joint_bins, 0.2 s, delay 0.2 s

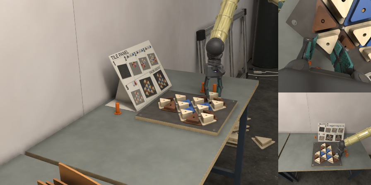R joints 133 39 25 120 -72 -47 -33, 626 -264 58, -1 1 -100, 100 -5 -1, 47. Torso joints 663. Base. Camera 1097 1192 625, -6 -93 -35, -100 8 -3

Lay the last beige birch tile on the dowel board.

127 128 128 127 128 129 128 77 128 128 128 128
